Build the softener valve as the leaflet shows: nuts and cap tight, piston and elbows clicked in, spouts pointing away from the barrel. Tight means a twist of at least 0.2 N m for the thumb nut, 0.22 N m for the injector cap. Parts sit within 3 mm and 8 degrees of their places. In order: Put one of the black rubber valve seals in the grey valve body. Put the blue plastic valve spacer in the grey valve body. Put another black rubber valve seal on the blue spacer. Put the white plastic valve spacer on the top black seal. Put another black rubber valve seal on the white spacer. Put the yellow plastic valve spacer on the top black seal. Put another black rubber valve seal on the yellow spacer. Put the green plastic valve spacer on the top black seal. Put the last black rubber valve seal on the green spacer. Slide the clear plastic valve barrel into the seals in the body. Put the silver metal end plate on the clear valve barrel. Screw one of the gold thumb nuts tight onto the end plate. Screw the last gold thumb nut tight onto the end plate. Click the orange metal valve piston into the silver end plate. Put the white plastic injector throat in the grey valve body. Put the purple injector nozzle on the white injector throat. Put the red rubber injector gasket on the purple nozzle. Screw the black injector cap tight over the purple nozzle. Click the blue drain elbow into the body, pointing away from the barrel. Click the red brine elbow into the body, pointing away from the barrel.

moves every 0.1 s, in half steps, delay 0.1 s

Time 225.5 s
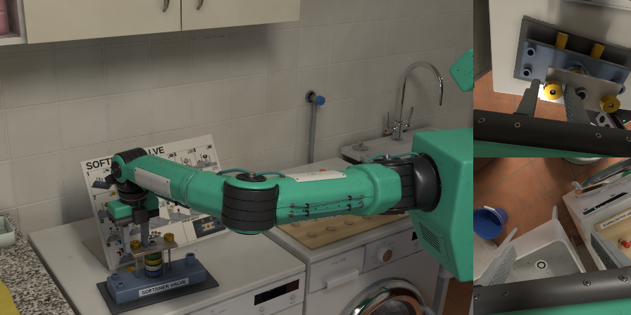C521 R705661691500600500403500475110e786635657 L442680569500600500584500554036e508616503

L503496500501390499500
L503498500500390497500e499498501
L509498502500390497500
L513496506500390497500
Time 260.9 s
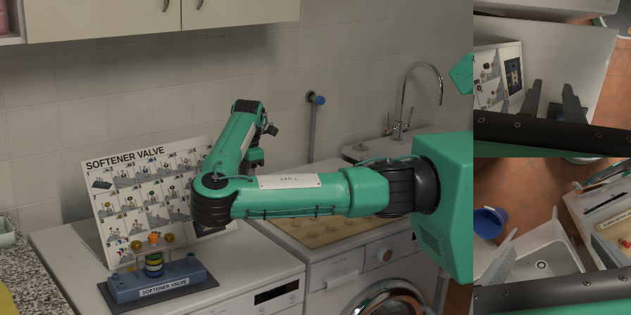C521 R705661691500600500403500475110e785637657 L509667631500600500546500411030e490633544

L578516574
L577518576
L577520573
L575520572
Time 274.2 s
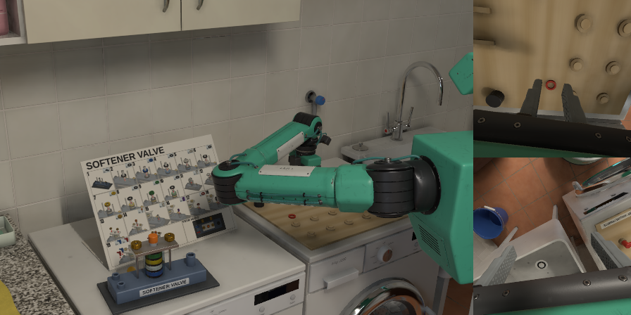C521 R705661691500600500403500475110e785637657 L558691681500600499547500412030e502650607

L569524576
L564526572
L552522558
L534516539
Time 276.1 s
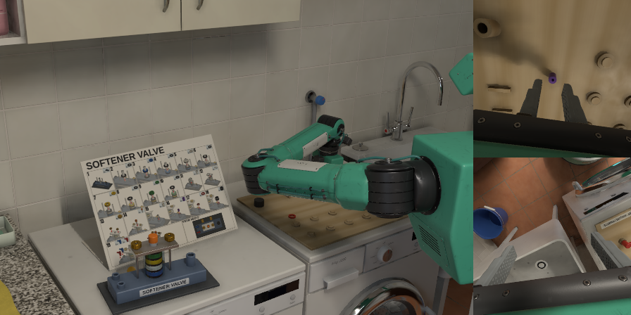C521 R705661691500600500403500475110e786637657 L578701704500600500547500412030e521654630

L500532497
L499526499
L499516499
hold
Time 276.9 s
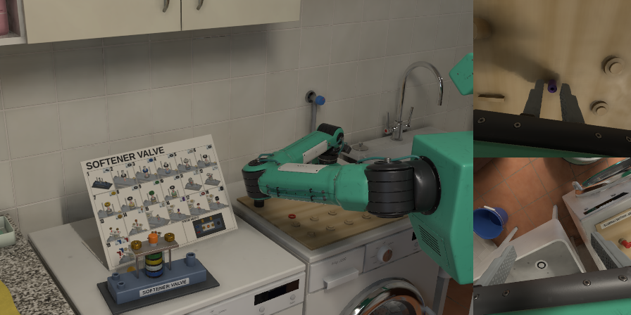C521 R705661691500600500403500475110e786637657 L578707704500600500546500411014e521658629

hold
L497496497
L494484495
L490468488
L473452467
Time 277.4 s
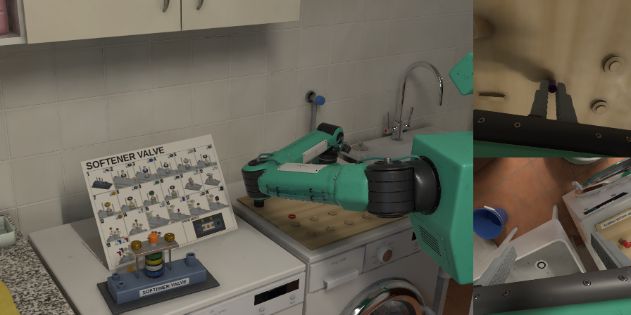C521 R705661691500600500403500475110e786637657 L578707703500600500546500411012e520657629

L455444445
L440448429
L434454421
L431462418
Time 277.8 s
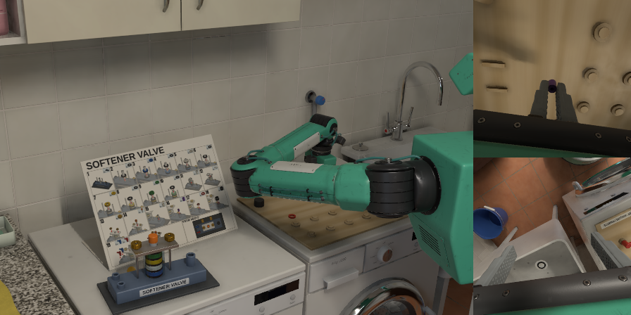C521 R705661691500600500403500475110e786637657 L571696695500600501547501411012e511653620

L428470416
L428474416
L427478414
L427480414
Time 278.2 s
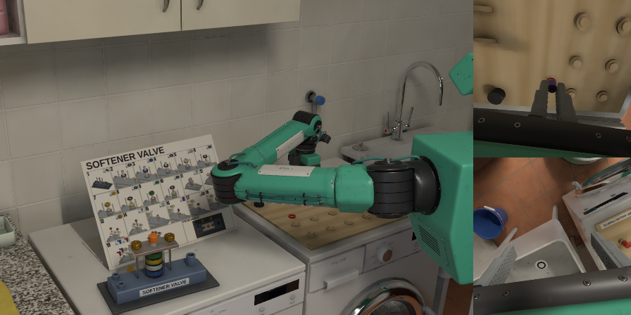C521 R705661691500600500403500475110e786637657 L555689678500600501547501411012e499649601

L428484416
L428486416
L427486414
L427488414
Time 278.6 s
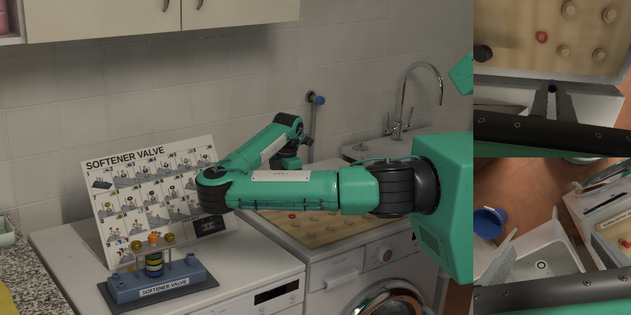C521 R705661691500600500403500475110e785637657 L537685658500600501547500411012e491644577

L427490414
L428492416
L428494416
L428494416
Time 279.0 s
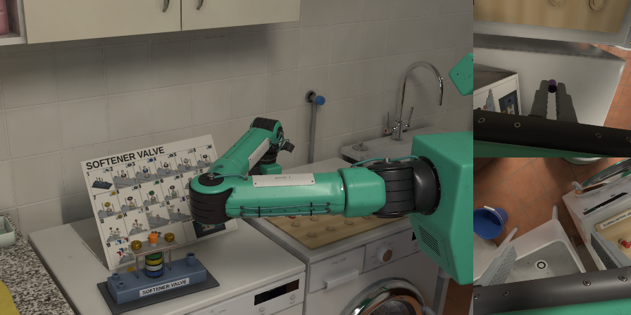C521 R705661691500600500403500475110e785637657 L521683639500600500546500411012e489637551

L428496416
L428498416
L428498416
L430500417e536466416
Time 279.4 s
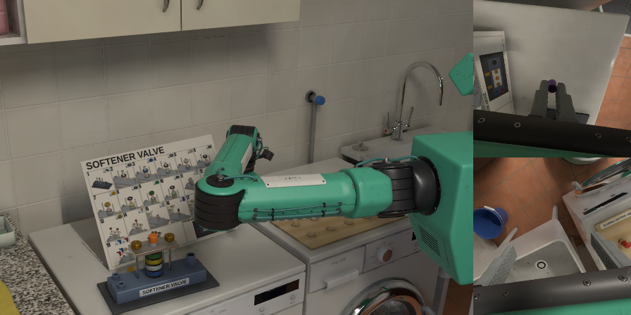C521 R705661691500600500403500475110e785637657 L504682621500600500546500411012e494627528

L430502417e538474423
L427506417e538476432
L430508417500500500500e537478442
L430510420
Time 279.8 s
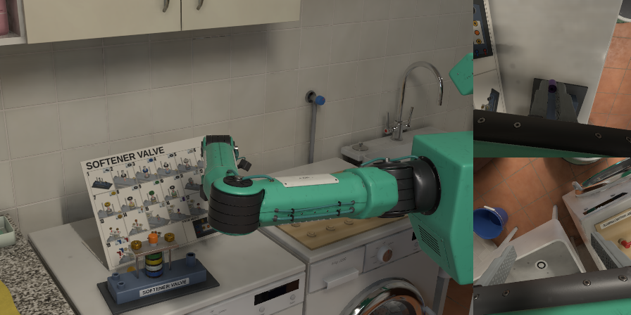C521 R705661691500600500403500475110e785637657 L488683603500600500546500411012e503621510

L436512425
L454512444
L472508466
L488502484
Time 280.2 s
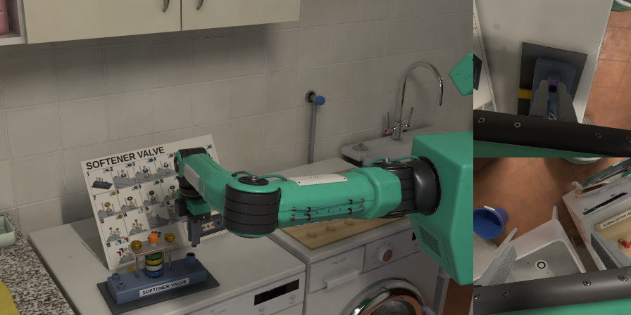C521 R705661691500600500403500475110e785637657 L476686589501600500546500411012e509617501

hold
hold
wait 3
L503498500
L506498500
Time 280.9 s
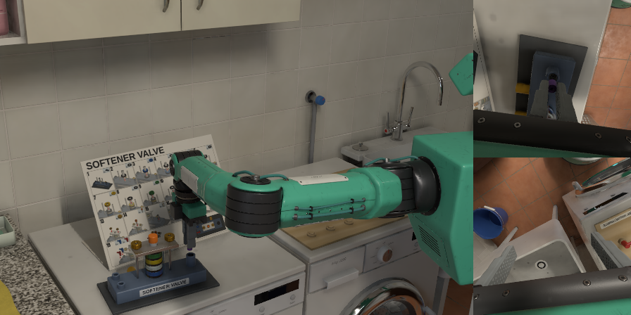C521 R705661691500600500403500475110e785637657 L473686586500600500546500411012e510616501

hold
hold
hold
L501500499
L501504499
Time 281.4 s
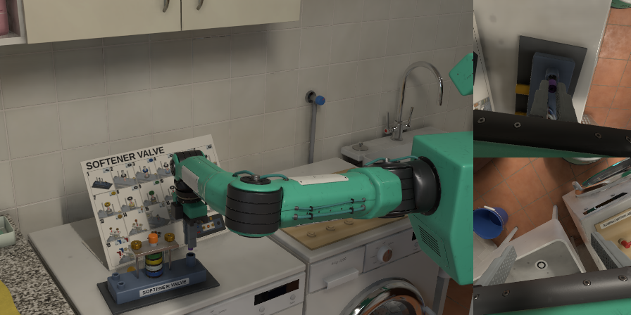C521 R705661691500600500403500475110e785637657 L474686586500600500546500411012e510616501

L501508499
L501510499
L501510499
L501508499
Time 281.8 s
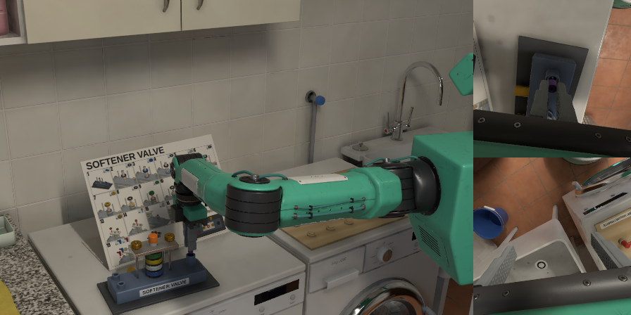C521 R705661691500600500403500475110e785637657 L473688586500600500546500411012e510616501

L501508499
L501508499
L501508499
L501510499
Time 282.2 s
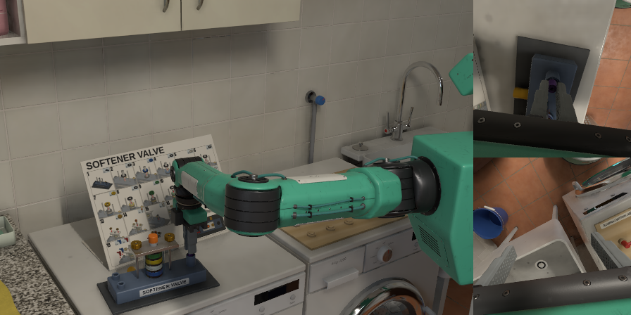C521 R705661691500600500403500475110e785637657 L473691586500600500546500411012e509616501

L501510499
L501506499
L501502499501500501500
L501500499
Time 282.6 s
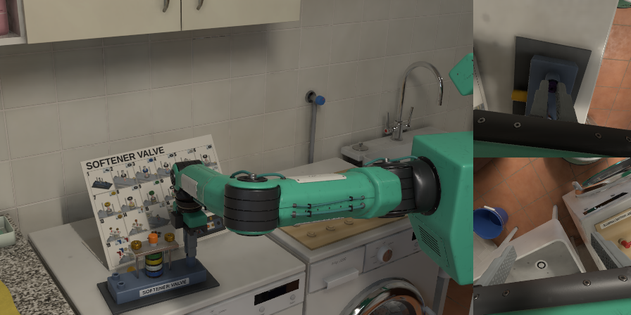C521 R705661691500600500403500475110e785637657 L473693586500600500546500411012e509616502

hold
hold
L501498499500500500514
hold
hold
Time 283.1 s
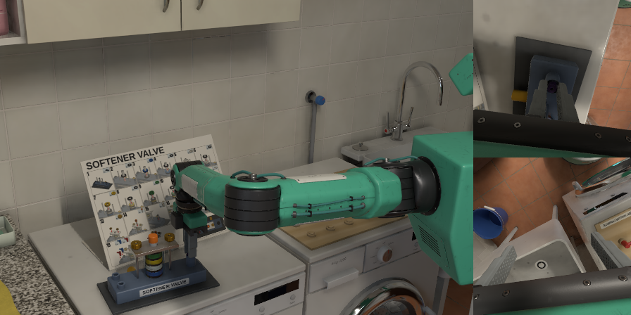C521 R705661691500600500403500475110e785637657 L473693586500600500546500411015e509616502

hold
L503492500e499508499
L504478501
L516468515500498500514
